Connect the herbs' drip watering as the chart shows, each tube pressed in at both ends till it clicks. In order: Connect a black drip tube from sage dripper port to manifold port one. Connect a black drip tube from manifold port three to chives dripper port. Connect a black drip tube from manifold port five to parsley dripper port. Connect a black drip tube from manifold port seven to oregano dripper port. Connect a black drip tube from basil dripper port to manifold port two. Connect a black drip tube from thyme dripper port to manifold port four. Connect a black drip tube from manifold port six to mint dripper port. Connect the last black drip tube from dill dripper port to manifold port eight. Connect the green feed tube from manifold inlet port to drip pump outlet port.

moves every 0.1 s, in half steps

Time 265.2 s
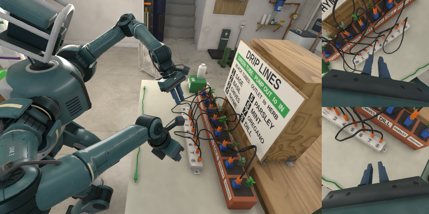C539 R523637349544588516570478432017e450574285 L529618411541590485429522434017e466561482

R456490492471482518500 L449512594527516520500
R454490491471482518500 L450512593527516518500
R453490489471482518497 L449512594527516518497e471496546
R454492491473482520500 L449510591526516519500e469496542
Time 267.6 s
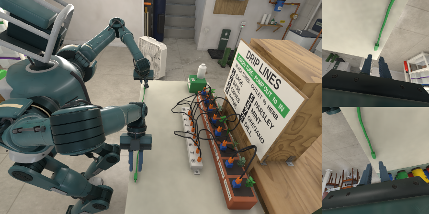C539 R488649341501582443600500502021e467564313 L484648492498582557400500497020e445576518

R502516501 L502518501
R502532501e516528499 L503534500501498498500
R499536502e520540493 L503538500e517522498
R499530502e516532495 L501534498e512530504
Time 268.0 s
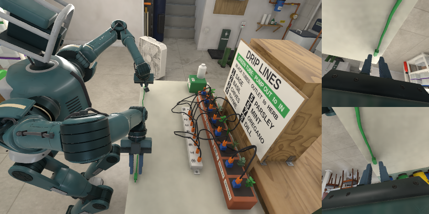C539 R488655342501582443600500502021e470569312 L485654492498581558400500496020e447578518

R502522501 L500528500e508524503
R502518501 L500522500
R500510500 L500512500
hold
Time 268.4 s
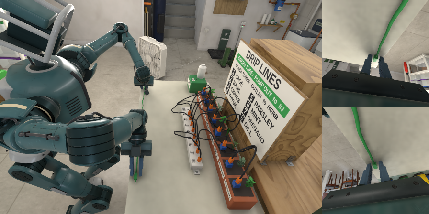C539 R488658342501582443600500502021e472572313 L484658492498582558400500496020e448582518

hold
R500500500499500502479 L500500500500500500479
hold
hold
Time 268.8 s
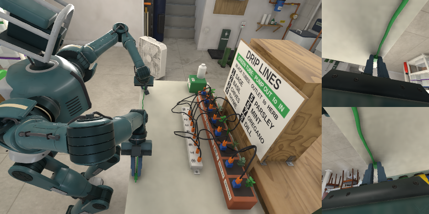C539 R488658342500582442600501502011e472572313 L484658492498582558400500496011e448582518

hold
R500496500 L500496500
R500476503504502498500 L501482496
R500452507506504495500 L502466491497498498500
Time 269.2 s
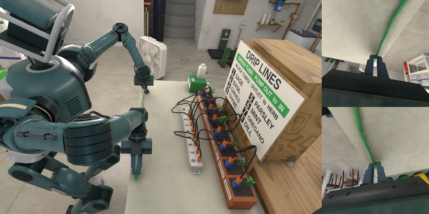C539 R488655342501583444600499501011e471571312 L485656491498582558400501496011e448581518

R499428512512508491500 L501452488489492492500
R502412514517514488500 L500440490484484485500
R510402517521516486500 L503434490482482481500
R520402520521516486500e457462477 L506432489482482481500
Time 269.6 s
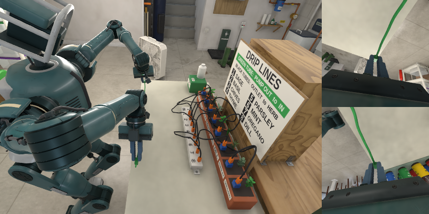C539 R489638345504588454599491492011e462563305 L485644489502587549401510486011e441579522

R534406528521516486500e467464490 L512430491480480483500
R546416532521516486500e482476501 L516430492479480482500
R560428533520516483500e493484510 L523432492480482480500
R572436534520516483500e502490517 L532434494480482480500
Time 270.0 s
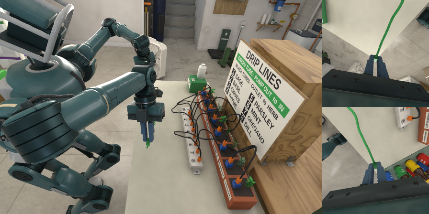C539 R501617353511595469595482476011e457557305 L489627487510594534408521468011e434577525

R584446535522516484500e512494524 L542440497480482480500
R594456535522518484500 L550444500480480480500
R599468532522518481500 L554450501480480480500
R600476530522516481500 L559456502480482480500
